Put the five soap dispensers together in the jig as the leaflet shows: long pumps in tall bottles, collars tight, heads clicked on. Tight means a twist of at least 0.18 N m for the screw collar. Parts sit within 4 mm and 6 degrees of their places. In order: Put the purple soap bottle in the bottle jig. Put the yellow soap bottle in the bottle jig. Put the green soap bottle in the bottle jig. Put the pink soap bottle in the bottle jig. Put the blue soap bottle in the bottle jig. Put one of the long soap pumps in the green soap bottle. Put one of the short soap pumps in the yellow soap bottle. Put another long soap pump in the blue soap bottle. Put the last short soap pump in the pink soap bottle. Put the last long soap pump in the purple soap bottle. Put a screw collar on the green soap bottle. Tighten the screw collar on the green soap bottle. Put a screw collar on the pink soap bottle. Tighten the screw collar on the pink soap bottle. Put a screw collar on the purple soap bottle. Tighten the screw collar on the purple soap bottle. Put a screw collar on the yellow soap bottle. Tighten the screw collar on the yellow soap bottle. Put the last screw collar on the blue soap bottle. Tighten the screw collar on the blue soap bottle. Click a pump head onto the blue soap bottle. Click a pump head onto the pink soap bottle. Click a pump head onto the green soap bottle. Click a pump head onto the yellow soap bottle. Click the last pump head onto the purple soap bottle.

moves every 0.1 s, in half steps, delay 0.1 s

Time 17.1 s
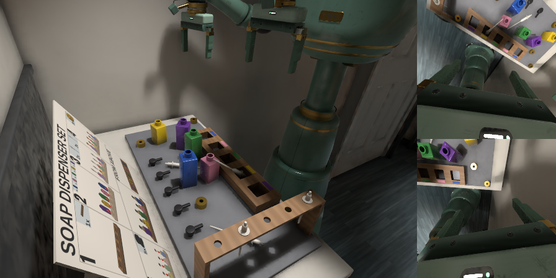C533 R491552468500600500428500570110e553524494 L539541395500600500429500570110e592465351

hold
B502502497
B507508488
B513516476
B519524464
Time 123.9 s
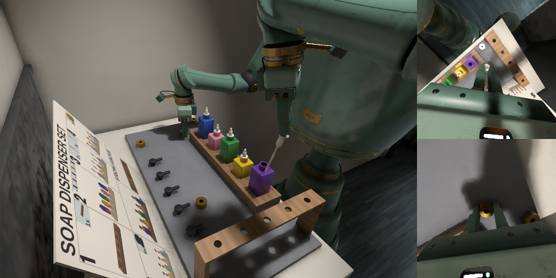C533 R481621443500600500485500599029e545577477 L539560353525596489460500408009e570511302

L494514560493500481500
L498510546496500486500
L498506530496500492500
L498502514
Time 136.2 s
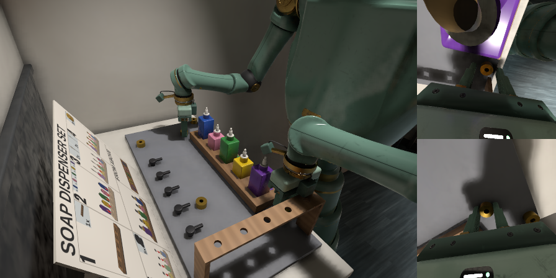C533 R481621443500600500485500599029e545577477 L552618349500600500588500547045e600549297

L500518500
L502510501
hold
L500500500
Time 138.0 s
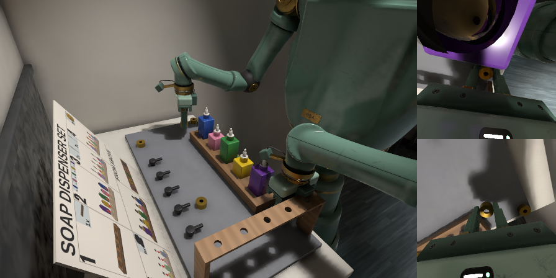C533 R481608442499600500482500598029e540574479 L552621349500600500588500548029e601551298

R507436467500468497500e425442557
R508436465500464497500e422434552
R511434465498464499500e424430540
R511434465498464499500e427428527
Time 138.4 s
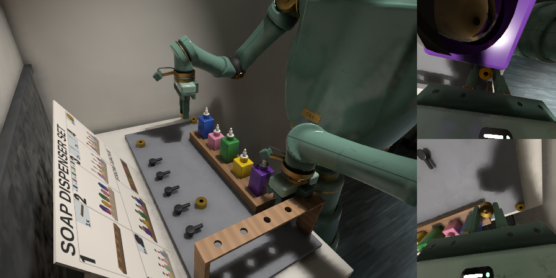C533 R483595435499600501461499592029e524562490 L552621349500600500588500548029e601551298

R510436464500464497500e430428514
R508440465500464497500e438430505
R510450469498464499500e450440500
R512466473498464499500
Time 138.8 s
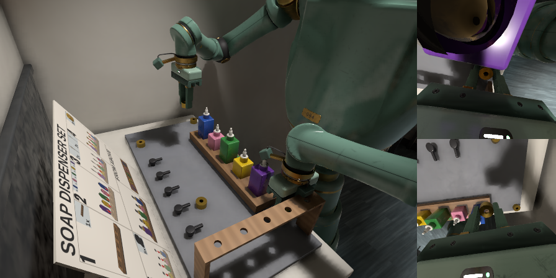C533 R485582428499600501438499579029e511548491 L552621349500600500588500548029e601550298

R514484480498464499500e480476496
R516494482498464499500
R514496483500464500500
R516496482500464500500
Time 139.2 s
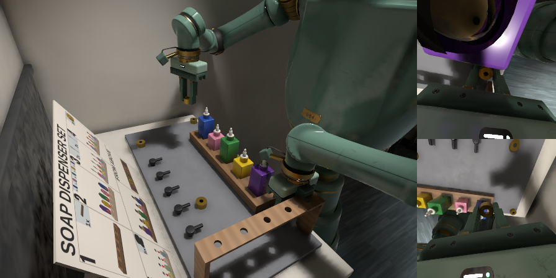C533 R488579423500600500420500560029e508545490 L552621349500600500588500548029e601551298

R516498482500464500500e491492489
R516498482500466500500
R514496483500466500500
R516496482500464500500
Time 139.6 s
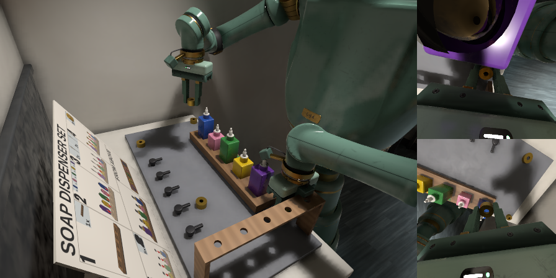C533 R490578420500600500408500540029e507544488 L552621349500600500588500548029e601551298

R514496480500464500500e490494487
R514496480500464500500
R514496483500464500500
R514496483500466500500
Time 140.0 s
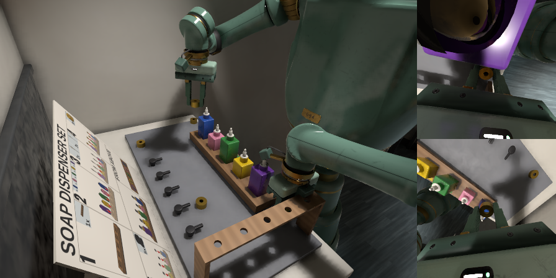C533 R493578416500600500401500515029e505544485 L552621349500600500588500548029e601551298

R514496483500466500500
R516496482500464500500e492494485
R516496482500464500500
R514496483500464500500
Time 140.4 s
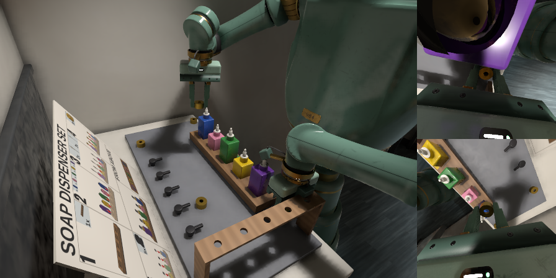C533 R496577412500600500401500489029e504544481 L552621349500600500588500548029e601551298

R514496483498464499500
R514496483498466499500e492492485
R514496483500466500500
R514496483500464500500
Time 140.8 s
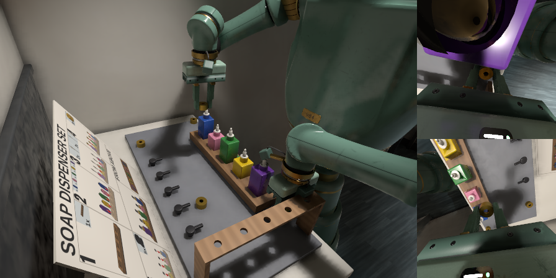C533 R500576408500600500408500461029e502543477 L552621349500600500588500548029e600551298

R516496482500464500500
R516498485500464500500e494494485
R516498487500466500500
R513500490500466500500
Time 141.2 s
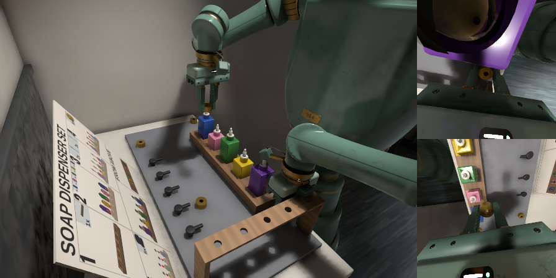C533 R503576405500600500422500438029e501542474 L552621349500600500588500548029e601551298

R515502492500464500500
R515502494500464500500e498498496
R515502494500466500500e494492498
R514502493500466500500
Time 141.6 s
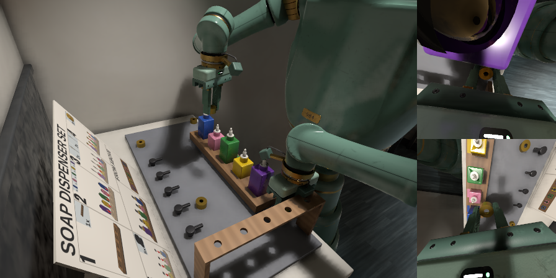C533 R506576403500600500440500420029e501542472 L552621349500600500588500548029e601551298

R515504492498464499500
R516504493500464500500
R516502493500464500500e501502493
R515502494500464500500
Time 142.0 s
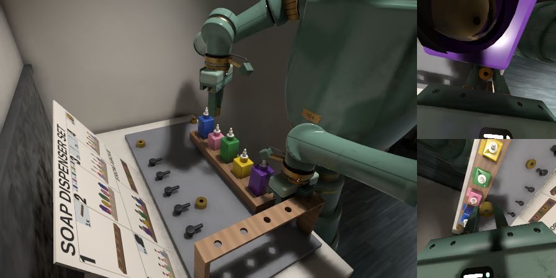C533 R509577402500600500463500407029e502543470 L552621349500600500588500548029e601551298

R515504494500466500500e500500494
R515504494500466500500
R514502493500464500500
R516502493500464500500
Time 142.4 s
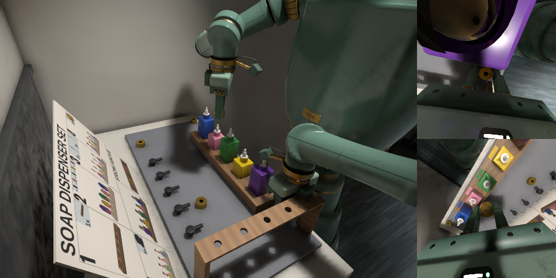C533 R512578400500600500488500401029e502544469 L552621349500600500588500548029e601551298

R516504493500466500500e498500493
R515504494500466500500
R514502493498464499500
R516502493498464499500
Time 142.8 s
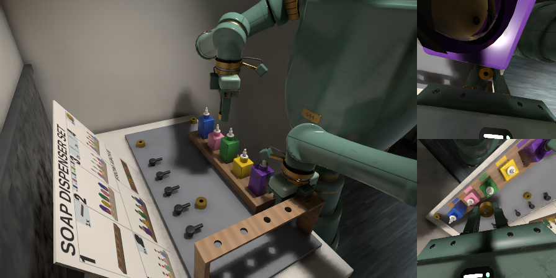C533 R515579399500600500514500401029e502545467 L552621349500600500588500548029e601551298

R516502493500464500500
R515502494500464500500e498496490
R514502493500466500500
R512504495500466500500
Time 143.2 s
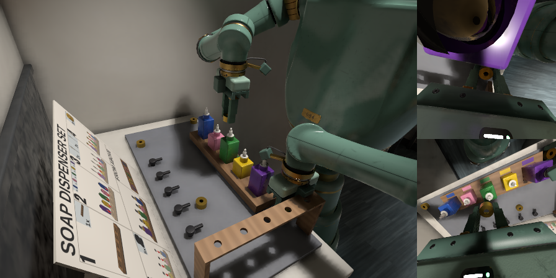C533 R518579398500600500539500408029e502545465 L552621349500600500588500548029e601551298

R512506495500464500500e502504494
R510510498500464500500
R504512498499466502500e504508501
R503514500500472500500
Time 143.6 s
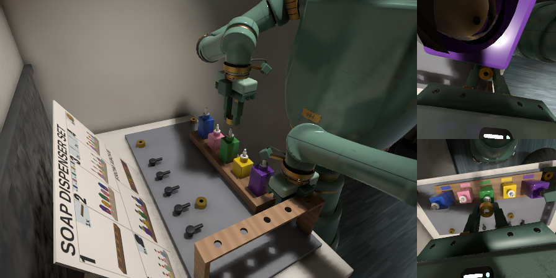C533 R520581397500600500562500421029e503547464 L552621349500600500588500548029e601551298

R500512500500476500500
R500508500500482500500
R502504501500488500500
R502502501499494502500
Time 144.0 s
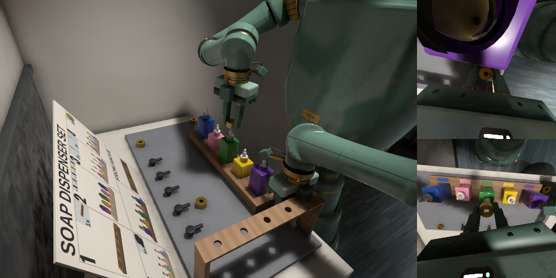C533 R520583397500600500573500432029e504549464 L552621349500600500588500548029e601551298

hold
R500500500500500500500
hold
hold
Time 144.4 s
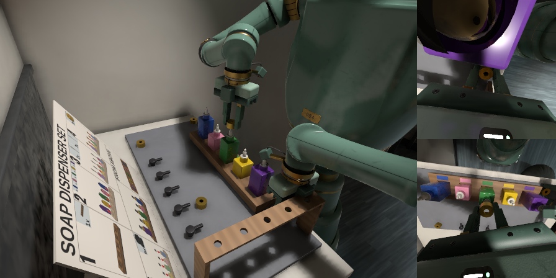C533 R520584397500600500575500433029e505549464 L552621349500600500588500548029e601551298

R500506500
R500514500
R502520501
R502520501
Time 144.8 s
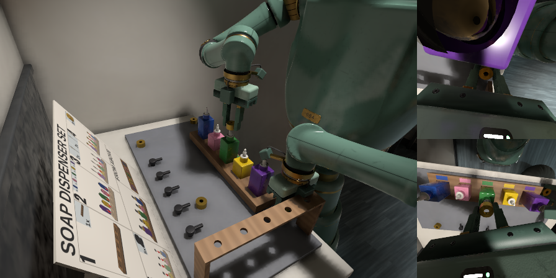C533 R520586397500600500575500433029e506551465 L552621349500600500588500548029e601551298

R500516500
R500512500
R500510500
R502510501
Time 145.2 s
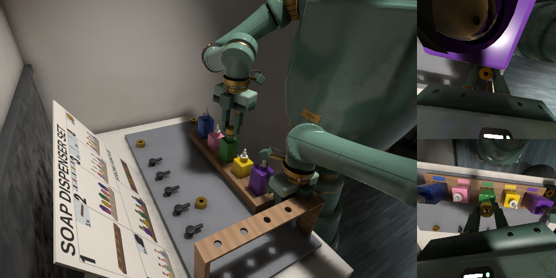C533 R520589397500600500575500433029e508553465 L552621349500600500588500548029e601551298

R500510500
R500510500
R500510500e513514500
R502508501
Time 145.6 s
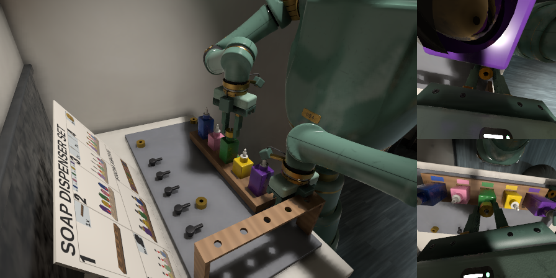C533 R520591397500600500575500433029e510555466 L552621349500600500588500548029e601551298

R502510501
L500500500
hold
hold
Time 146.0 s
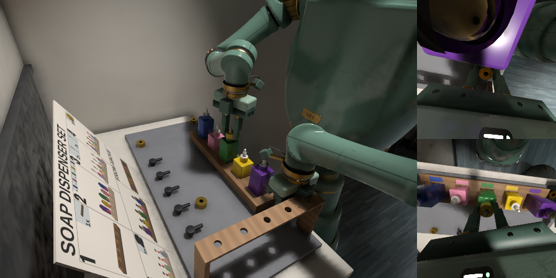C533 R520592397500600500575500433029e510556466 L552621349500600500588500548029e601551298

R500502500
R500504500
R500506500
R500508500
R500510500
R500512500
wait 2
R500510500500514500506
R500508500500534500500
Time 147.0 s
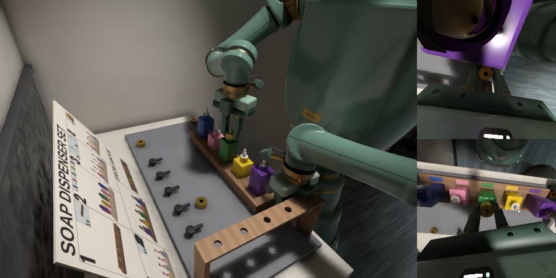C533 R520592397500600500572500431029e510556466 L552621349500600500588500548029e601551298

R500508500500556500500
R500506500500574500500e497496503
R500506500500582500500
R500506500500584500500
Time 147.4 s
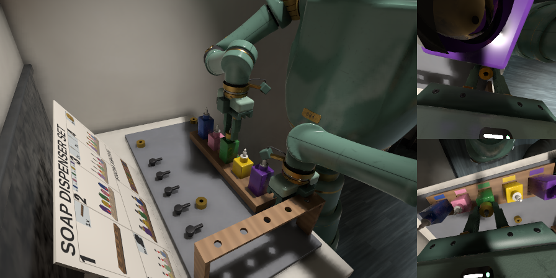C533 R520592397500600500532500405029e509554466 L552621349500600500588500548029e601551298

R499506502498586499500
R499506502498580499500e496496505
R500506500500550500500
R500506500500520500500
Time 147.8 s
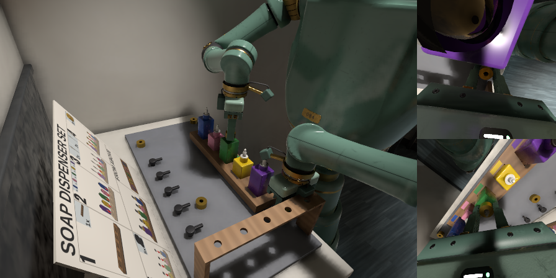C533 R520592397500600500482500402029e507552466 L552621349500600500588500548029e601551298

hold
hold
R500506500500540500500
R500506500500578500500e496494502
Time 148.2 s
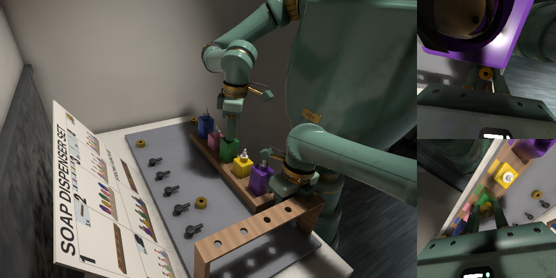C533 R520592396500600500470500404029e506551466 L552621349500600500588500548029e601551298

R500506500500596500500
R500506500500598500500
R499506502498596499500e496494502
R499506502498590499500
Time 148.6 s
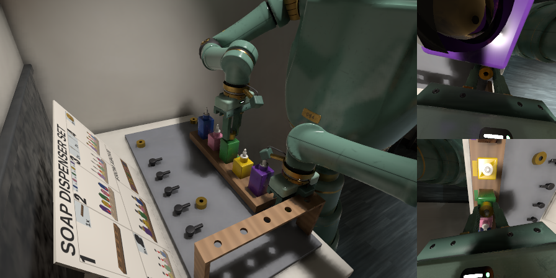C533 R520593396500600500417500445029e505549466 L552621349500600500588500548029e601551298

R500504500500558500500
R500504500500524500500
hold
hold
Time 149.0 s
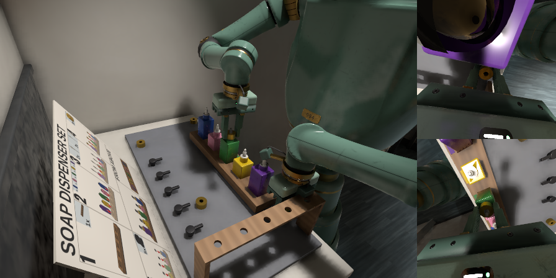C533 R520593396500600500405500468029e504548466 L552621349500600500588500548029e601551298

R500504500500538500500
R500506500500578500500e499496502
R499504502500596500500
R500504500500598500500
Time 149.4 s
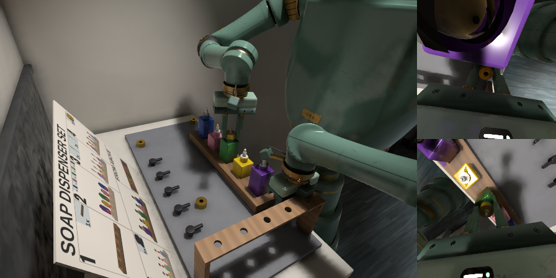C533 R520593396500600500401500512029e503546466 L552621349500600500588500548029e601551298

R500504500500596500500e497494500
R500504500500590500500
R500504500500560500500
hold
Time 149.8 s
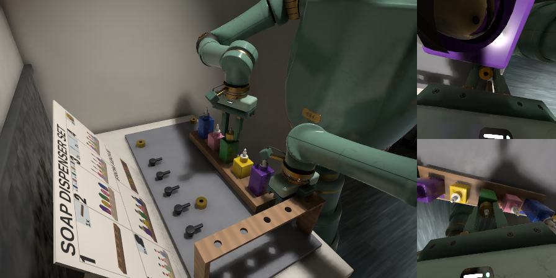C533 R520593396500600500424500565029e502544466 L552621349500600500588500548029e601550298

hold
hold
R499504502500540500500
R499504502500578500500
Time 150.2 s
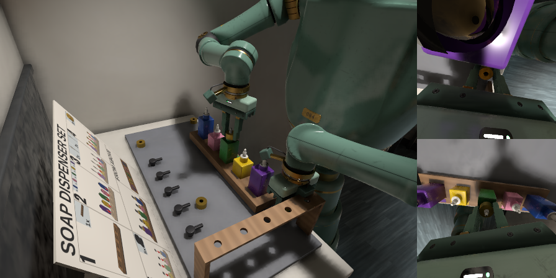C533 R520593396500600500427500568029e502544466 L552621349500600500588500548029e601550298

R500504500500596500500e496496502
R500504500500598500500
R500504500500598500500
R500504500500590500500
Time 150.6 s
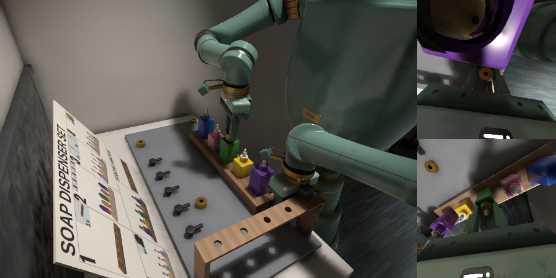C533 R520593396500600500494500600029e500542466 L552621349500600500588500548029e601551298

R499504502499558502500e500500503
R499504502499524502500
hold
R500504500500502500500
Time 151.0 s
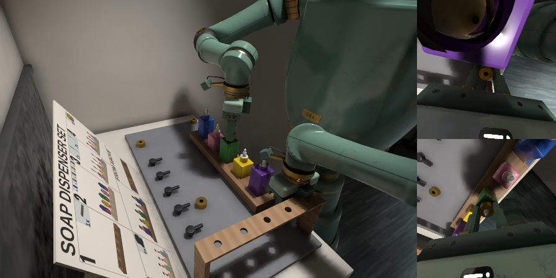C533 R520593396500600500520500598029e500541466 L552621349500600500588500548029e601551298

R500504500500500500515
R500504500500500500511
hold
hold
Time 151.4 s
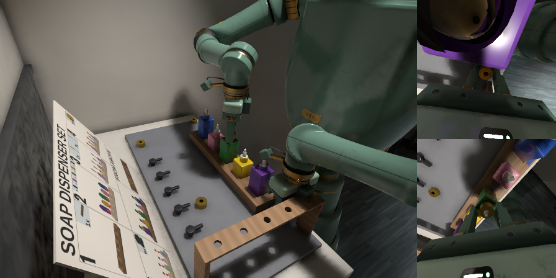C533 R519594396500600500520500598040e500542466 L552621349500600500588500548029e601551298

R500498500500494500500
R500498500500458500500
R500498500500416500500
R502498501500396500500e509514505
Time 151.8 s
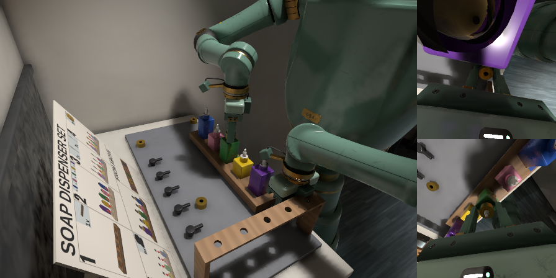C533 R519593396500600500490500599040e500542466 L552621349500600500588500548029e601551298

R502498501500392500500
R502500501500392500500
R500500500500392500500e507514501
R500500500500392500500
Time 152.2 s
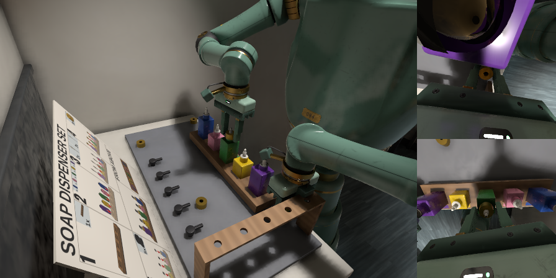C533 R520593396500600500423500563040e502545466 L552621349500600500588500548029e601551298

R500500500500392500500
R500500500500392500500e510514501
R502500501500392500500
R502500501500392500500
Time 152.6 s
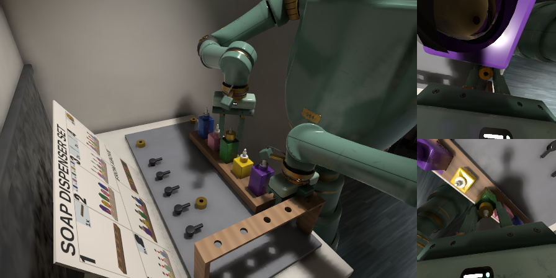C533 R520593396500600500400500500040e503547467 L552621349500600500588500548029e601551298

R500500500500392500500e510516498
R500500500500392500500
R501500498499394502500
R500498500499392502500e511514499
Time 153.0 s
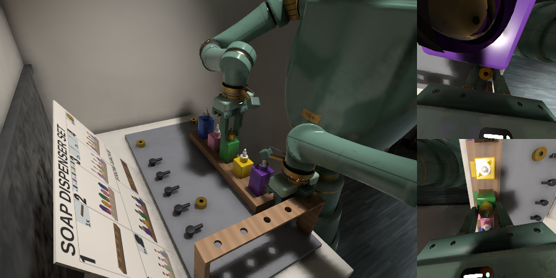C533 R520593396501600500437500422040e506550467 L552621349500600500588500548029e601551298

R500498500500392500500
R502500501500392500500e514516499
R500500500499392502500
R500500500499394502500e514518499
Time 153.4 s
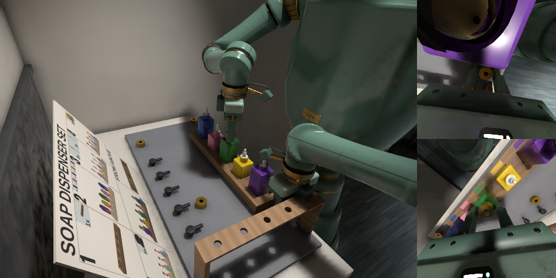C533 R520593397501600500510500401040e508553467 L552621349500600500588500548029e601550298

R500500500500392500500
R502500501500394500500e515518497
R502500501499394502500
R503500500499392502500
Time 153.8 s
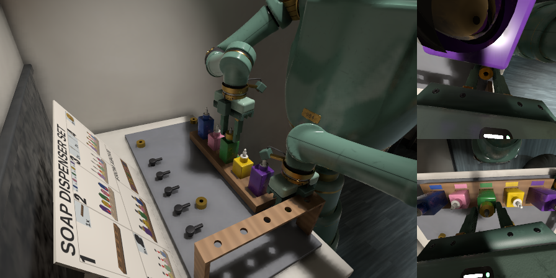C533 R520593397500600500577500437040e511557466 L552621349500600500588500548029e601551298

R500498500500392500500e500500497
R500498500500392500500
R500500500500392500500e497496500
R502500501500394500500
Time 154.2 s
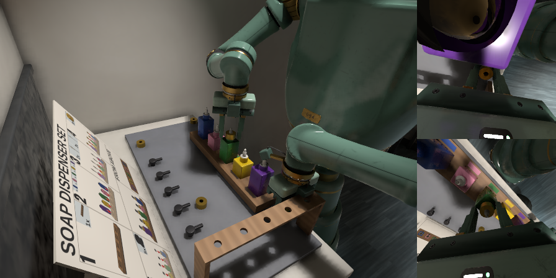C533 R520593396500600500599500510040e512557466 L552621349500600500588500548029e601551298

R499500502500400500500
R500500500500434500500
hold
hold
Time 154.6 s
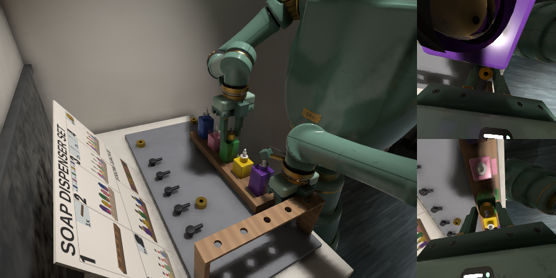C533 R519593396500600500583500555040e512558465 L552621349500600500588500548029e601551298

hold
R502498501500500500496
hold
R500500500500500500496
R500500500
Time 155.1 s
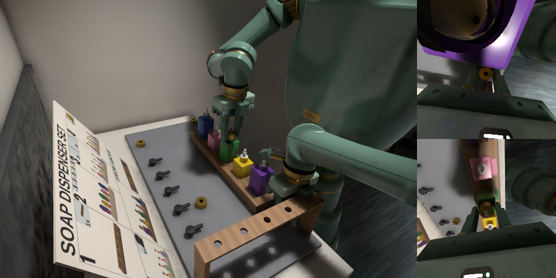C533 R519593397500600500583500555032e512558466 L552621349500600500588500548029e601551298

R502500501500500500496
hold
R500500500500500500496
hold
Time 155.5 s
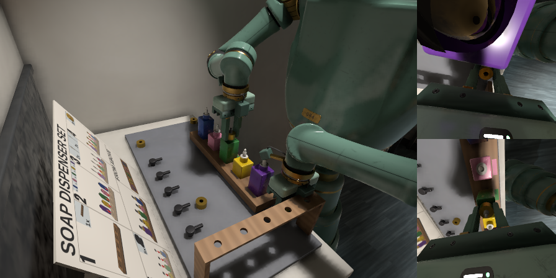C533 R519593397500600500583500555029e512558466 L552621349500600500588500548029e601551298

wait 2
R502500501499544502500
R502500501499588502500e489488504
R500500500500606500500
R500500500500608500500e487486500
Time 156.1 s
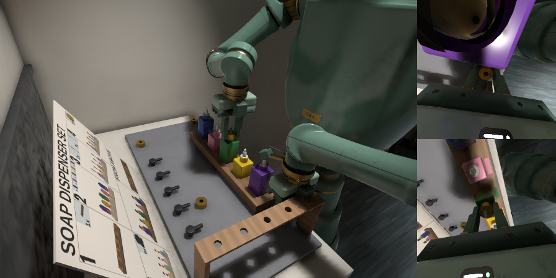C533 R520593397500600500598500518029e510556466 L552621349500600500588500548029e601551298

R500500500500608500500
R500500500500608500500
R500500500500608500500e490486502
R500500500500608500500
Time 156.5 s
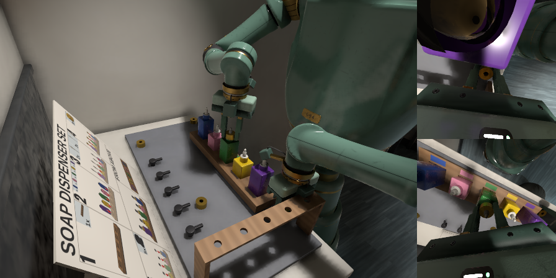C533 R520593397500600500582500443029e507552466 L552621349500600500588500548029e601551298

R500500500499608502500
R500500500499608502500e492490501
R500500500500608500500
R498500499500602500500
